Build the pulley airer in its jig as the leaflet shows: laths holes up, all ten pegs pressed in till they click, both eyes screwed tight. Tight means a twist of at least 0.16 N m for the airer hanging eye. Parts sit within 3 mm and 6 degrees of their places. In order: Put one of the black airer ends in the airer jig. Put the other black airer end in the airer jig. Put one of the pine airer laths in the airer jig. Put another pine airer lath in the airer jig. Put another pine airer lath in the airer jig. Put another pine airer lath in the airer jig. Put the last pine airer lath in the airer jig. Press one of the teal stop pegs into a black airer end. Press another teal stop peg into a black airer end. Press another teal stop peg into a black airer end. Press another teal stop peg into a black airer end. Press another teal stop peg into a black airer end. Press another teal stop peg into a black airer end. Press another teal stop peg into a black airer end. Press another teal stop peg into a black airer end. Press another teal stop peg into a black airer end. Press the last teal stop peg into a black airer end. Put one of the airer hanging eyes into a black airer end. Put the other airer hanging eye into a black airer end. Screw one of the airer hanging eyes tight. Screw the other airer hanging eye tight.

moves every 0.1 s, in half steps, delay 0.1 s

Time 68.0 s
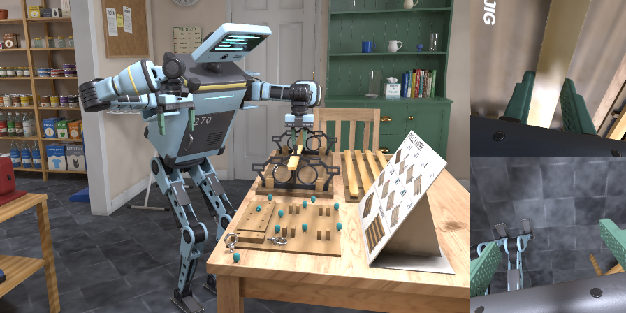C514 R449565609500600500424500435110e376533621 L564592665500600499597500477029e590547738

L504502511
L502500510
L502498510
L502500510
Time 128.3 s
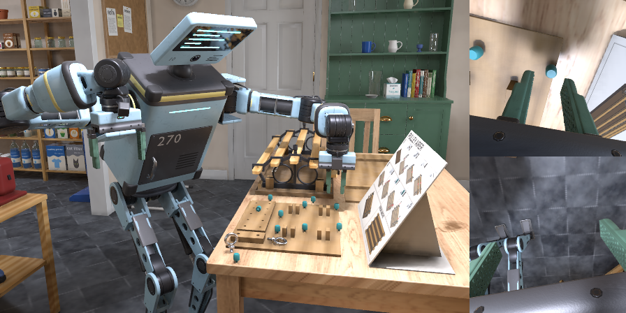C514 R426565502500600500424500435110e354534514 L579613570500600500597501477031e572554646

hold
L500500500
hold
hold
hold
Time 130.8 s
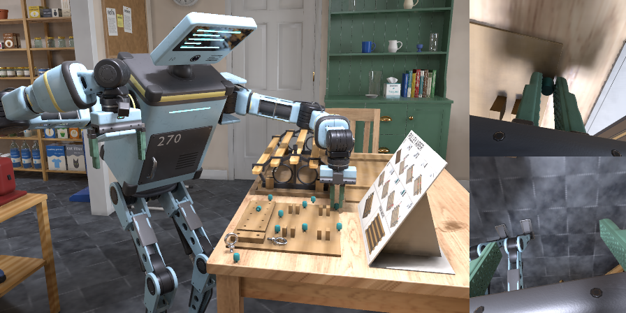C514 R426565502500600500424500435110e354534514 L580620569500600500597500477015e572557646

L502430513
L503418527
L504420548
L506430569
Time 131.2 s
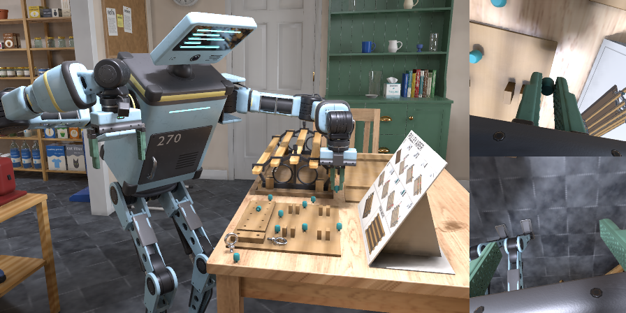C514 R426565502500600500424500435110e354533514 L580605573500600500597500477015e574551649

L511442589
L513454604
L517468618
L518480624e490484616
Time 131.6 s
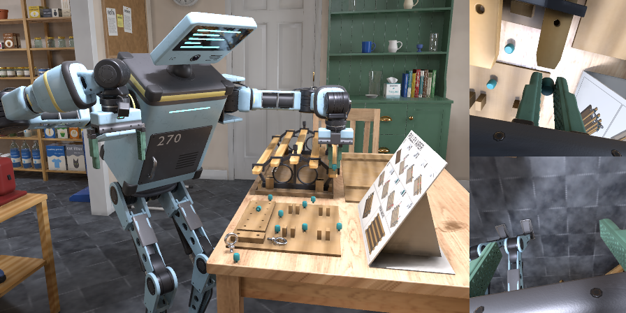C514 R426565502500600500424500435110e354533514 L583593597500600499597499477015e576546674

L516488628e480484618
L515492627
L515492629
L515492629
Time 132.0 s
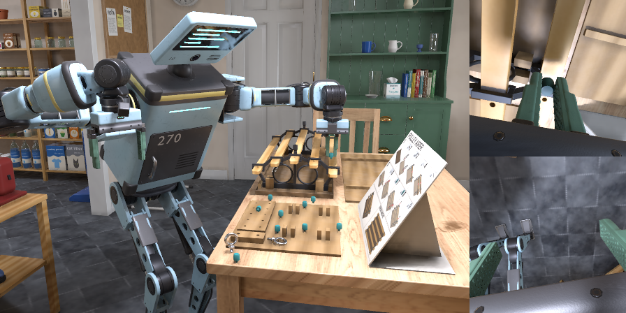C514 R426565502500600500424500435110e354533514 L587590625500600500597500477015e569543700

L514492628
L514490628
L515490629
L515490629e429494582
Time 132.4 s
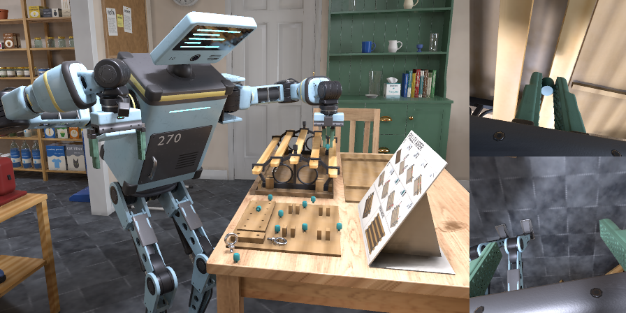C514 R426565502500600500424500435110e354533514 L589588650500600500597500477015e559541718

L516490628
L516492625
L518492626
L518492626
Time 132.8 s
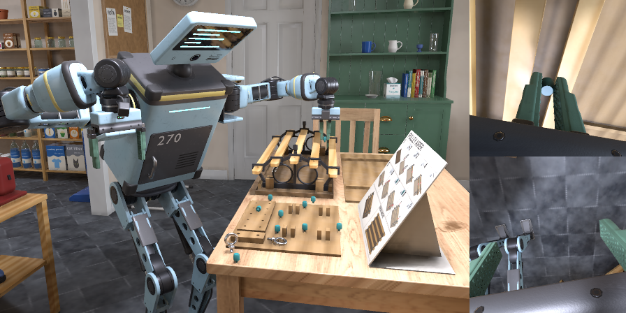C514 R426565502500600500424500435110e354533515 L594586682500600500597500477015e540539736

L516490625e444500534
L515490624
L515490624
L515490627
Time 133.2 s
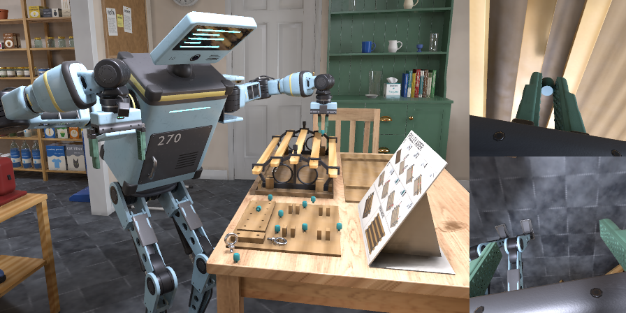C514 R426565502500600500424500435110e354533514 L597584710500600499597500477015e528538743

L515490629e471500512
L515490629e483502507
L516492625e496498502
L516496617e504496498
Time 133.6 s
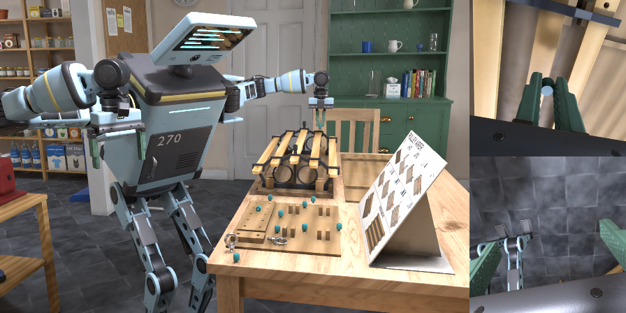C514 R426565502500600500424500435110e354533514 L600582738500600499597500477015e525538745

L512508593
L509522563
L505532534
L503534508
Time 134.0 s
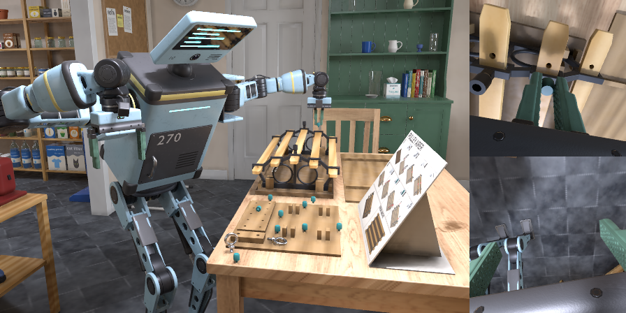C514 R426565502500600500424500435110e354533515 L602586753500600500597500477015e526538744

L501524498
hold
L500500500
hold
hold
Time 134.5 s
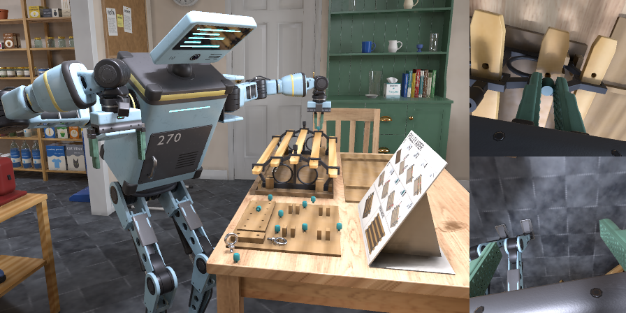C514 R426565502500600500424500435110e354533515 L602589753500600500597500477015e526539744

L502504504
L502508507
L502508504
L500506500
L498504499
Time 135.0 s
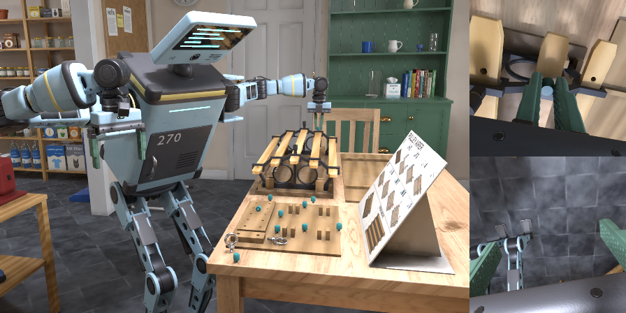C514 R426565502500600500424500435110e354533515 L603590754500600500597500477015e526539744

L498506499
L498508499
L500512500
L500520500
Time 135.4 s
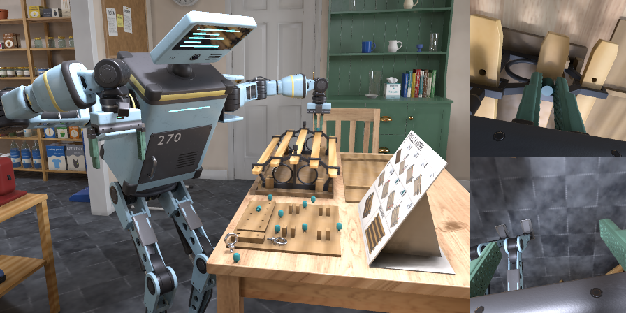C514 R426565502500600500424500435110e354533515 L602591754500600500597500477015e526539744

L498526499
hold
L499518502
hold
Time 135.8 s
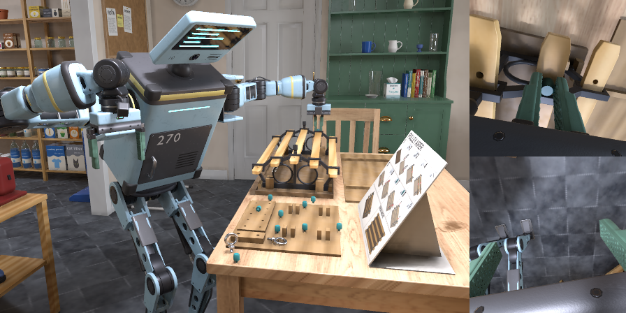C514 R426565502500600500424500435110e354533515 L602592754501600500597499477015e526540744

hold
L499510502
L499502502
L500498500
L500494500
hold
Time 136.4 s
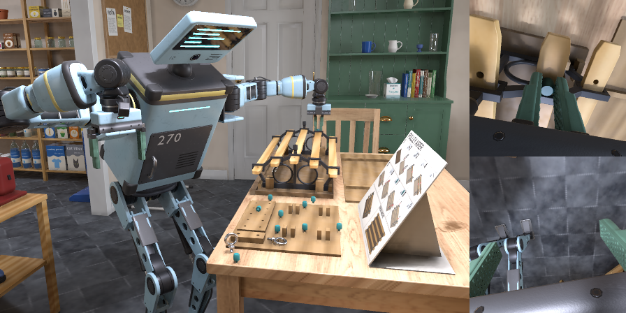C514 R426565502500600500424500435110e354533515 L602592754500600500597500477015e526539744

hold
hold
L500504500
L500508500500500500514
L500504500500500500511
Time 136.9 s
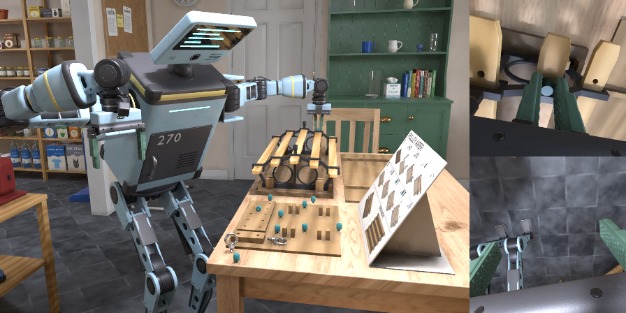C514 R426565502500600500424500435110e354533515 L602592754500600500597500477015e526539744

L500498500500500500516
L500480500
L497464497
L493458481
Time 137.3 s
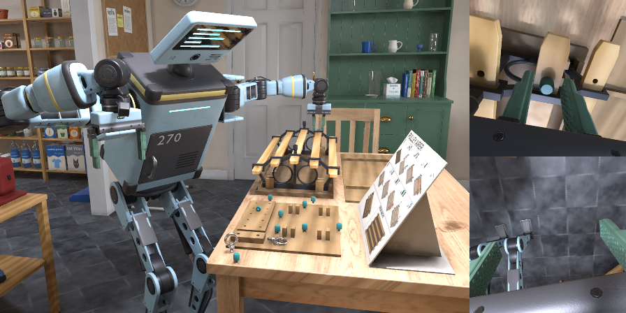C514 R426565502500600500424500435110e354533515 L602591754500600500597500477031e526539744

L490460457e489496504
L482466426e483502507
L476474400
L472478383
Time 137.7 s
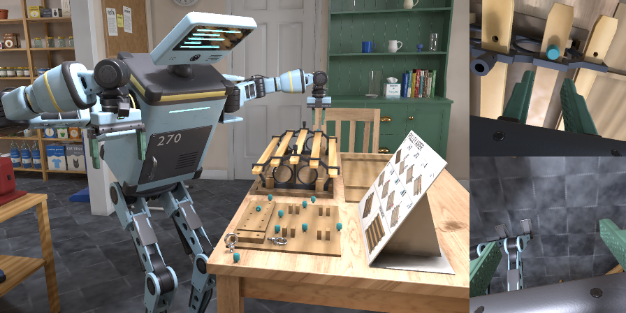C514 R426565502500600500424500435110e354533515 L599581742501600500597500477031e522537746

L468482378
L470486379e503480497
L470488379
L471492377
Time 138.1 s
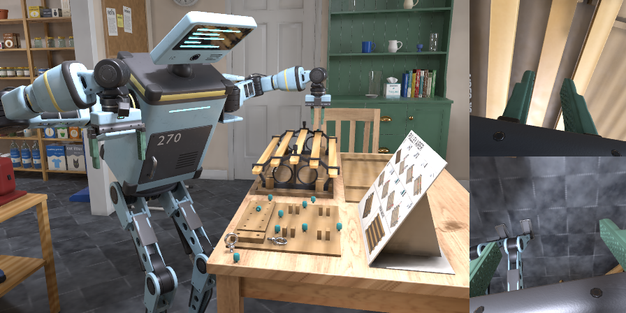C514 R426565502500600500424500435110e354533514 L592578716501600501597500477031e523534745

L471494375
L471496375
L471498375e560510470
L470500376
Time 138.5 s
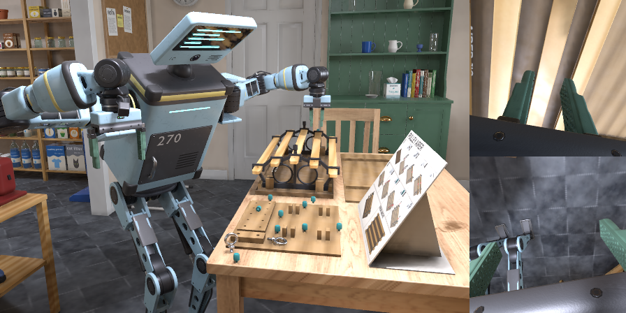C514 R426565502500600500424500435110e354533514 L586576689500600501597500477031e533534740

L471500377
L470504379
L471506375
L473510379
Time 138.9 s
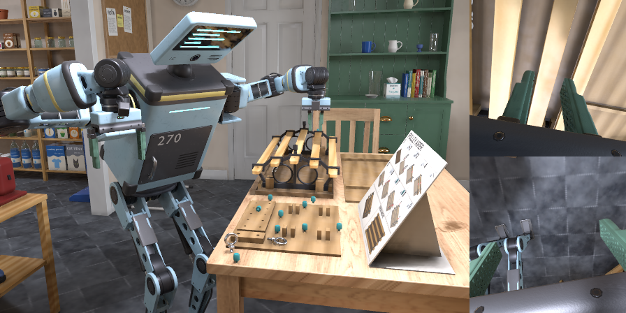C514 R426565502500600500424500435110e354533514 L579577661500600500597500477031e550537728

L471512380
L470514379
L470514379e569524390
L470516379e557518388
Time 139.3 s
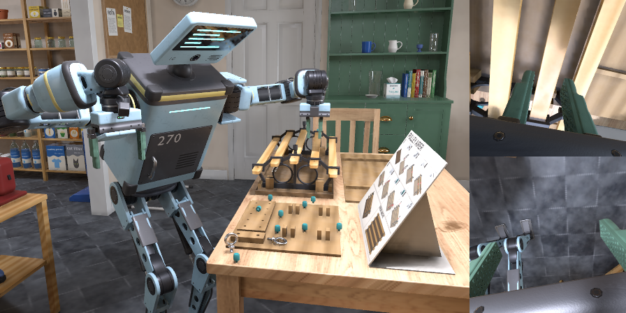C514 R426565502500600500424500435110e354533514 L573579635500600500597500477031e567542706

L470518376e548516380
L470522379
L472524383
L472526386
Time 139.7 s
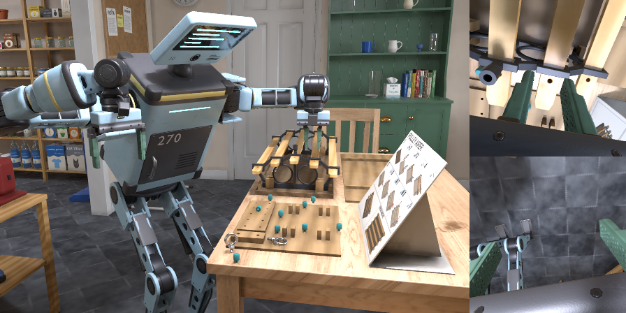C514 R426565502500600500424500435110e354533514 L566583608500600501597500477031e575547679

L470528384
L472530383e496512385
L473532381e487510386
L473532381e478512388
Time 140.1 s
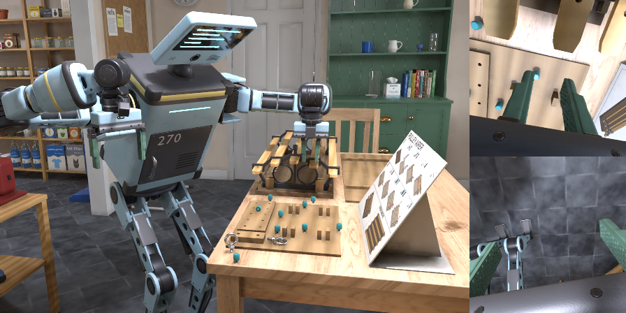C514 R426565502500600500424500435110e354533514 L560590582500600501597500477031e574550653

L472536383e469512392
L472538386
L472542386
L473542384
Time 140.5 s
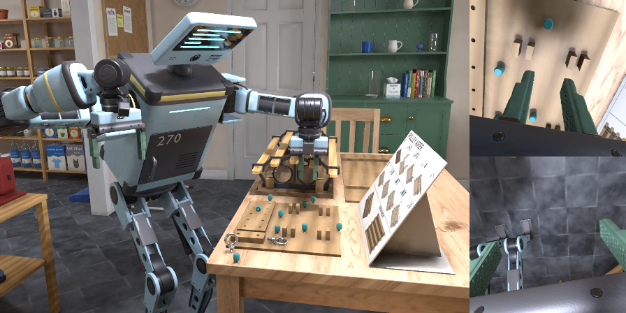C514 R426565502500600500424500435110e354533514 L553598556500600501597500477031e565553628

L475542388
L478546399
L484550420
L492550451
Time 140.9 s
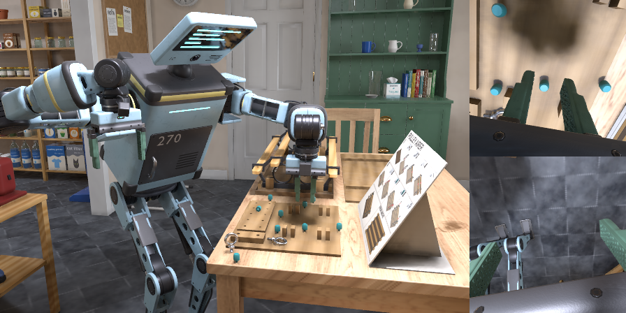C514 R426565502500600500424500435110e354533514 L547607533500600501597500477031e550555608

L501544480
L504526495
L503508500
hold
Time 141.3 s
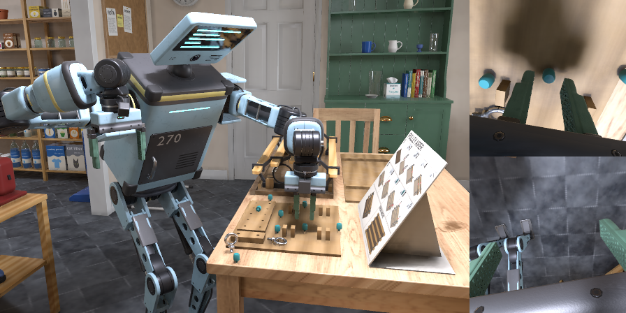C514 R426565502500600500424500435110e354533514 L546615529500600500597500477031e546558606

hold
hold
L503512500
L503526500
L500532500
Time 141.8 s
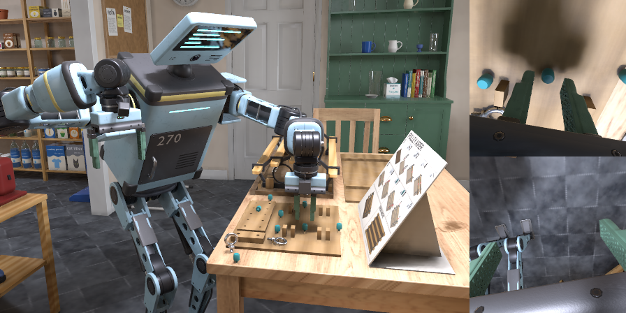C514 R426565502500600500424500435110e354533514 L547616529500600500597500477031e546558606

L500528500
hold
L500504500
L500500500500500500469
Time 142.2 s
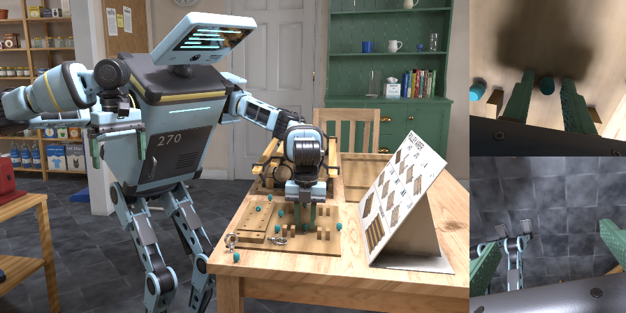C514 R426565502500600500424500435110e354533514 L547621529500600500597500477031e545561606

hold
hold
hold
hold
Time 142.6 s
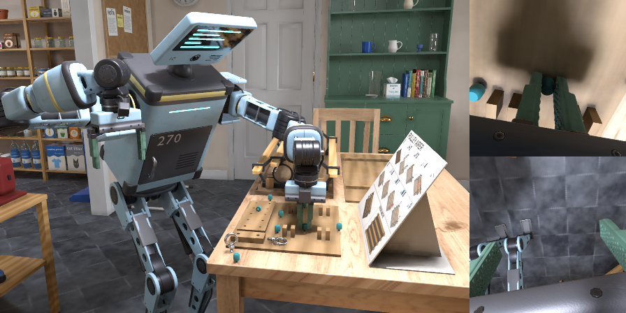C514 R426565502500600500424500435110e354533514 L547621529500600500597500477015e545561606

hold
L502478501
L503454503
L507430517
L511418536
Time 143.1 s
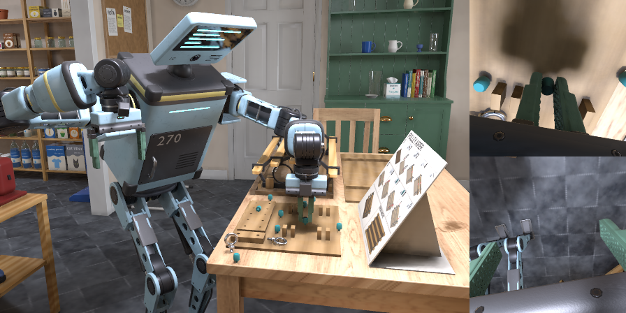C514 R426565502500600500424500435110e354533514 L547612530500600500597500477015e549557607

L520418562
L527426584
L533438603e571476593
L537450614
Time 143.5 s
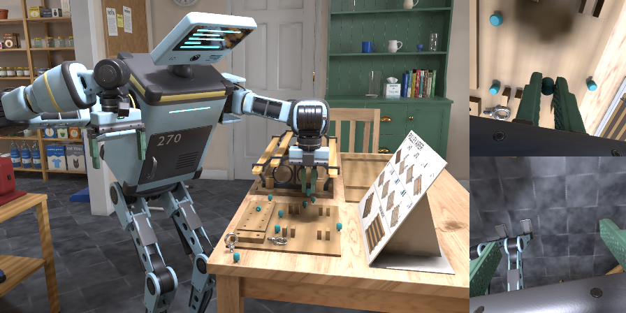C514 R426565502500600500424500435110e354534514 L553596547501600499597499477015e563552623

L538458618
L540466619
L539472621e538482615
L539476621e530470621
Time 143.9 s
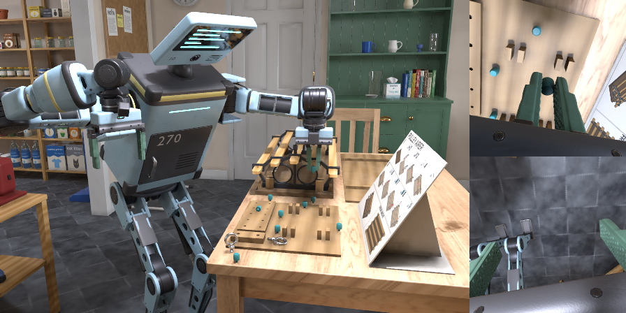C514 R426565502500600500424500435110e354534514 L561588570501600499597499477015e571551641

L539476621e519474619
L539474621
L539478621
L539480621
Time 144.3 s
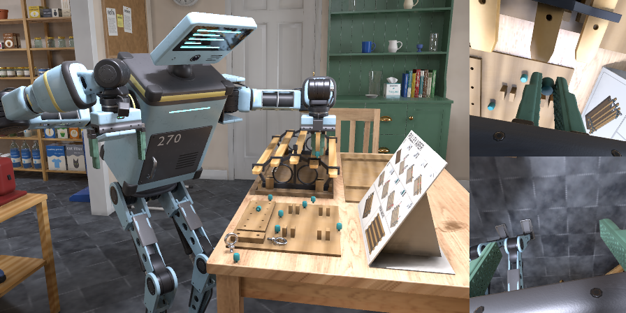C514 R426565502500600500424500435110e354534514 L570582600500600499597499477015e576545675

L539482623
L539484623
L540486622
L539488621
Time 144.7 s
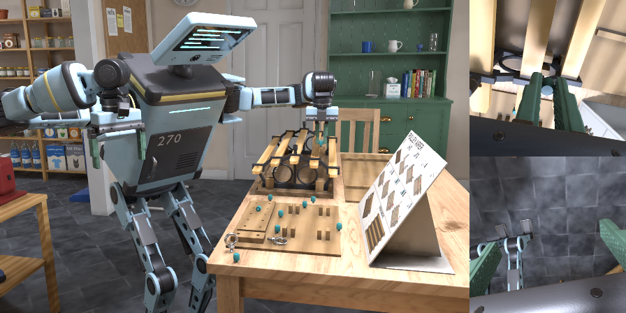C514 R426565502500600500424500435110e354534514 L579578627500600500597500477015e569543701

L537492622
L537494622
L539494623
L540496622
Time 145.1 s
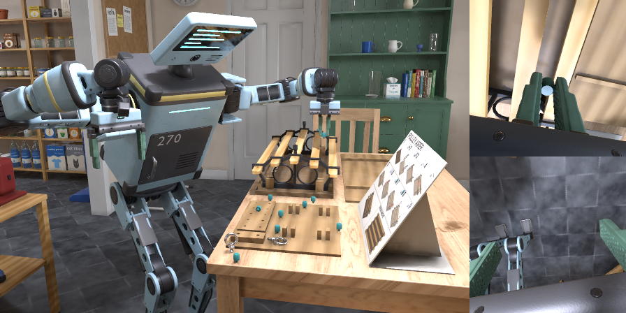C514 R426565502500600500424500435110e354534514 L587577654500600500597500477015e556539722

L540500622e437488564
L539502623e440494554
L540504625
L542506623
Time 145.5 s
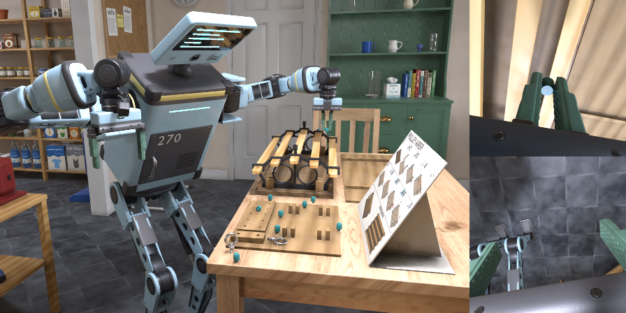C514 R426565502500600500424500435110e354533514 L596577681500600499597500477015e543536734

L540510622
L537514622
L537516622e477500514
L539518623e488504508
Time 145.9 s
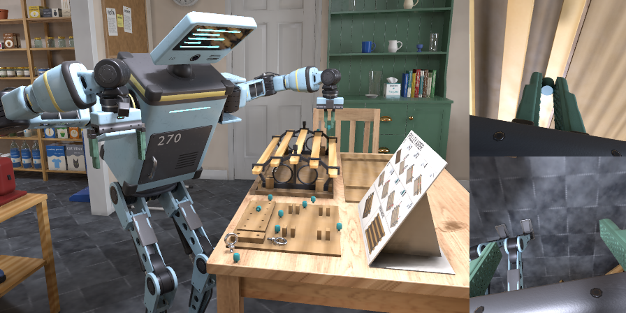C514 R426565502500600500424500435110e354533514 L605580708500600500597500477015e535535739

L541518620e496504502
L543520619e511502494
L541526618e525504487
L538530612e531508482
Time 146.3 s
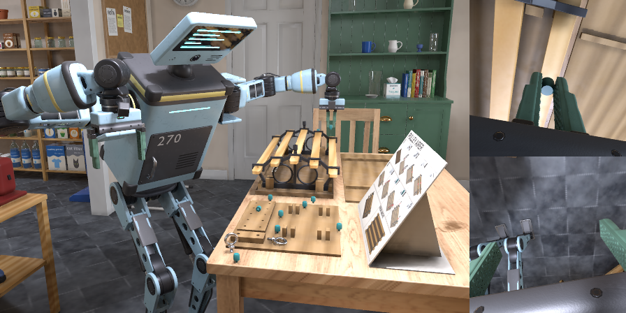C514 R426565502500600500424500435110e354534514 L612584731499600499597500477015e536535739

L532534588
L524540561
L515542532
L506538511
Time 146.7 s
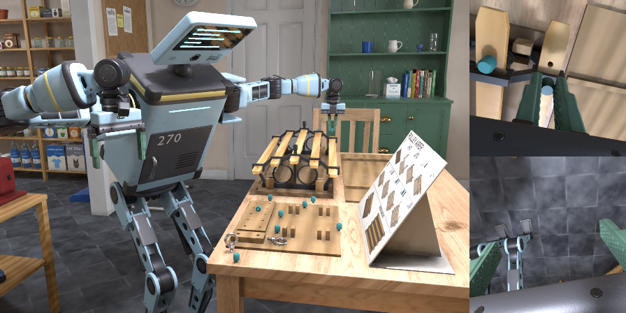C514 R426565502500600500424500435110e354533514 L618593750500600500597500477015e543538734

L503522500
hold
L500500497
hold
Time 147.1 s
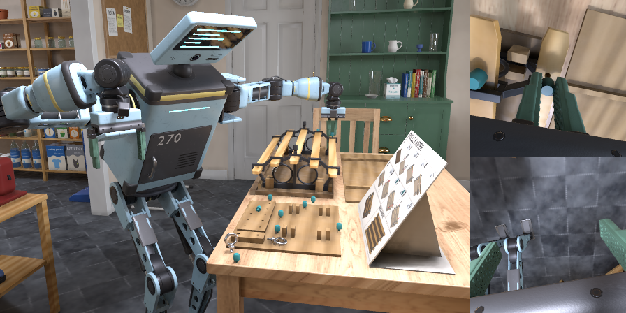C514 R426565502500600500424500435110e354533514 L619596750500600500597500477015e543538734

L500502500
L500506503
L500508506
L502508504
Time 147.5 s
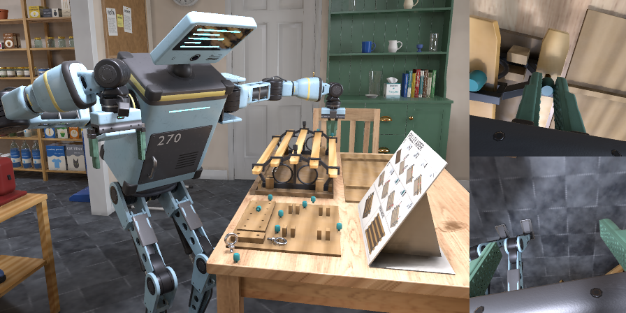C514 R426565502500600500424500435110e354533514 L619597750500600500597500477015e543539734

L503506500
L501504498
L500506497
L498508499
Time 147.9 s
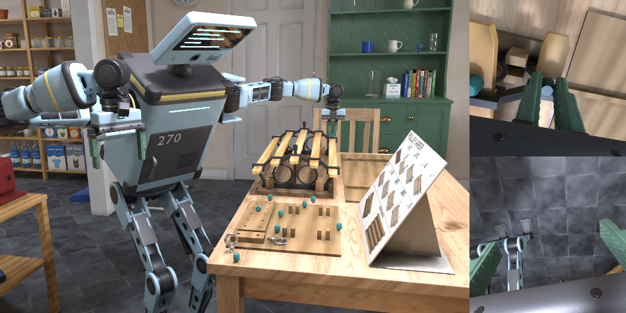C514 R426565502500600500424500435110e354533514 L619598750500600500597500477015e544539734

L500512500
L500520500
L500524500
L500520500
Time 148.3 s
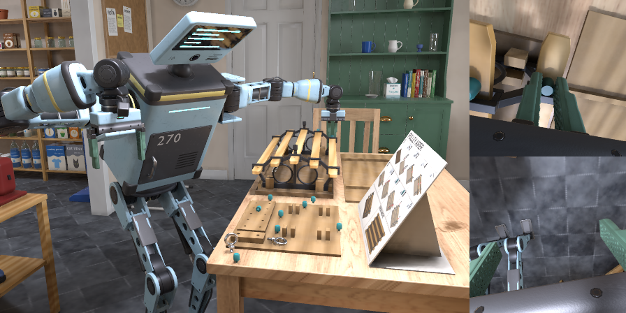C514 R426565502500600500424500435110e354533514 L619600750501600500597499477015e544539734

L500518500
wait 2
L500510500
L500502500
L500498500
L500496500
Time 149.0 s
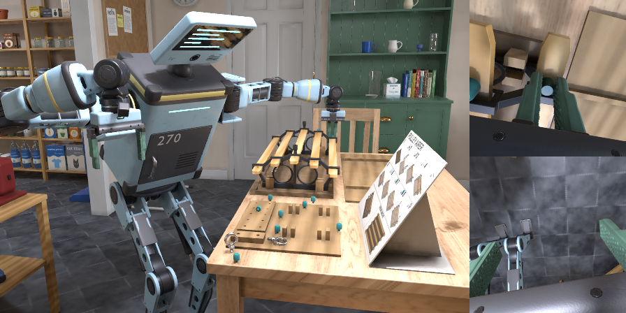C514 R426565502500600500424500435110e354533514 L619600750500600500597500477015e544539734

hold
L499496502
hold
hold
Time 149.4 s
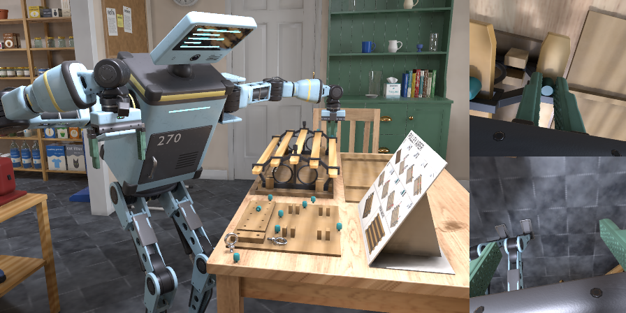C514 R426565502500600500424500435110e354533514 L619599750500600500597500477015e544539734

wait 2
L500504500
L500508500500500500514
L501504498500500500511
L501498498500500500513
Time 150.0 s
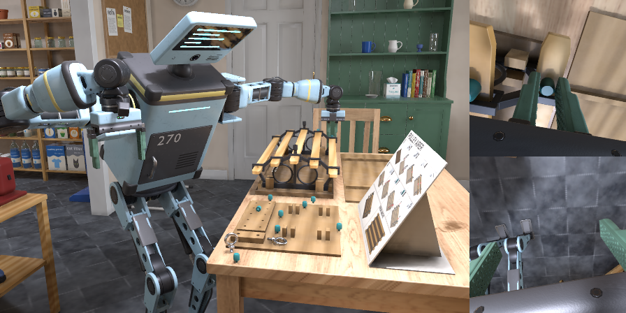C514 R426565502500600500424500435110e354533514 L619600750500600500597500477028e544539733

L500480500
L497462497
L490452481
L481452457
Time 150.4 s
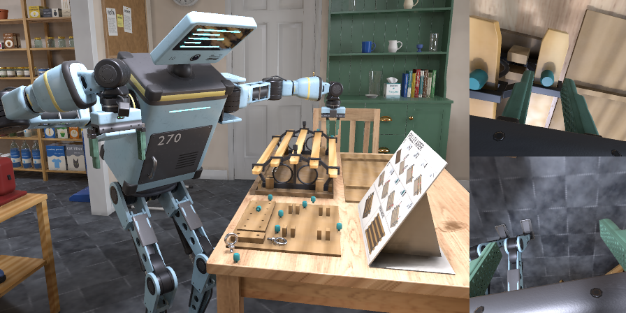C514 R426565502500600500424500435110e354533514 L618593749500600500597500477031e542537735

L469456429
L460462405e457494526
L454466391e463500521
L451470389
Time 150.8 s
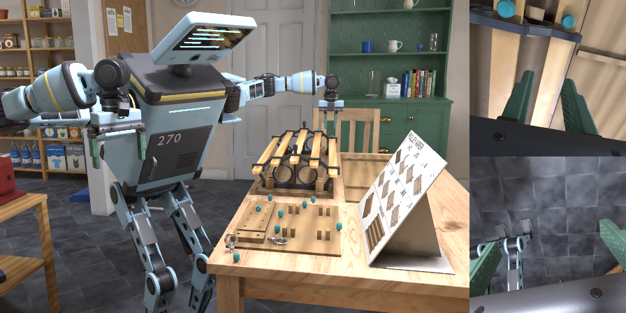C514 R426565502500600500424500435110e354533514 L610584729501600501597499477031e533535740

L451472386
L449472385
L449476382
L448478383e519508490
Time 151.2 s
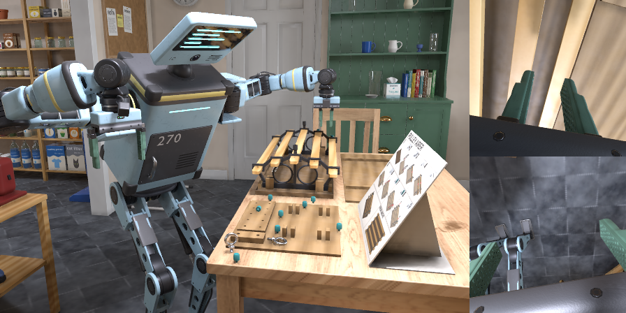C514 R426565502500600500424500435110e354533514 L600579708501600501597499477031e531534741

L447482380
L450484383
L449488382
L449490382
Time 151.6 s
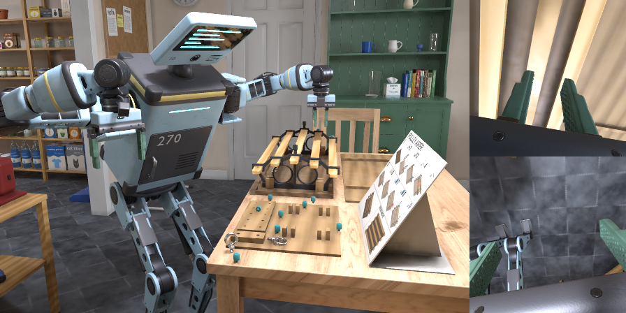C514 R426565502500600500424500435110e354533514 L587574679501600501597499477031e539535737

L447492380
L448494383
L449498382
L450502380
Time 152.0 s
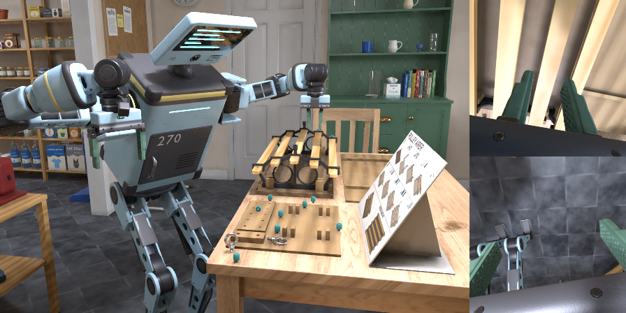C514 R426565502500600500424500435110e354533514 L576573653501600500597499477031e554537724

L450504380
L450504383e570522391
L450506383e561516386
L450508383e551512377
